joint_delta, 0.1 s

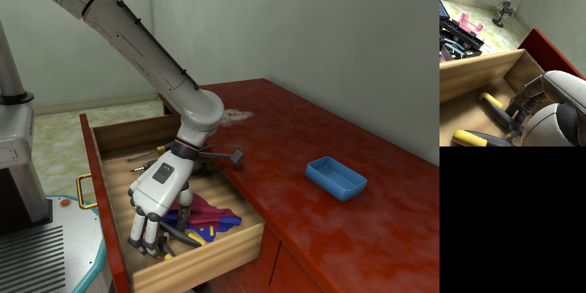R joints -61 56 81 -56 85 120, 442 429 607, 1 -2 -100, 41 -91 2, 60, tips 22 23 177, 34 105 178, 9 104 178, -15 61 79, -31 59 73. Torso joints 380. Camera 851 318 1111, -74 42 -52, 47 88 5

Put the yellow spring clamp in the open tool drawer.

R500501499499501500517t500491500i500507500m500509500r500497508l501497507
